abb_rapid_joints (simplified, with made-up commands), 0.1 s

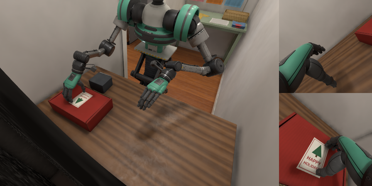R joints 37 15 -21 87 13 -77 19, 613 -171 105, 1 0 -100, 100 1 1, 80, tips 15 0 124, 21 94 125, 4 95 127, -12 95 122, -27 94 107. L joints 4 49 -10 130 20 -54 33, 500 223 184, 43 -6 -90, -89 14 -43, 96, tips 15 12 123, 21 -105 124, 4 -106 126, -13 -107 122, -28 -104 102. Torso joints 300. Base. Camera 912 417 694, -62 -36 -70, -53 85 4
T_ROB_R: MoveAbsJ [37.2,15.2,-21.2,86.6,12.9,-77.0,19.4], v10, fine, tool0;
T_ROB_R: g_MoveTo 80.1;
T_ROB_R: Set_thumb [15.2,-0.3,124.3];
T_ROB_R: Set_index [21.1,94.3,125.2];
T_ROB_R: Set_middle [3.8,95.4,127.0];
T_ROB_R: Set_ring [-12.4,95.0,121.7];
T_ROB_R: Set_little [-27.5,94.5,107.2];
T_ROB_L: MoveAbsJ [4.4,48.5,-10.0,130.1,20.2,-54.5,33.2], v10, fine, tool0;
T_ROB_L: g_MoveTo 96.0;
T_ROB_L: Set_thumb [14.8,12.2,123.0];
T_ROB_L: Set_index [21.0,-105.4,124.2];
T_ROB_L: Set_middle [4.0,-106.0,125.5];
T_ROB_L: Set_ring [-12.6,-107.1,121.5];
T_ROB_L: Set_little [-27.7,-104.1,101.8];
Set_torso [299.7];
Set_base [0.0,0.0,0.0];

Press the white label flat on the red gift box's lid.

T_ROB_R: MoveAbsJ [37.5,15.1,-21.1,86.6,13.1,-77.5,19.3], v30, fine, tool0;
T_ROB_R: g_MoveTo 80.2;
T_ROB_R: Set_thumb [14.8,-1.0,124.3];
T_ROB_R: Set_index [21.2,94.5,125.2];
T_ROB_R: Set_middle [4.2,94.5,126.2];
T_ROB_R: Set_ring [-12.4,95.2,121.7];
T_ROB_R: Set_little [-27.5,95.1,107.2];
T_ROB_L: MoveAbsJ [4.4,48.5,-10.0,130.1,20.2,-54.4,33.2], v10, fine, tool0;
T_ROB_L: g_MoveTo 95.9;
T_ROB_L: Set_thumb [14.8,12.3,122.8];
T_ROB_L: Set_index [21.0,-105.3,124.5];
T_ROB_L: Set_middle [4.3,-105.8,125.6];
T_ROB_L: Set_little [-27.7,-103.7,102.1];
Set_base [0.0,-0.1,0.0];
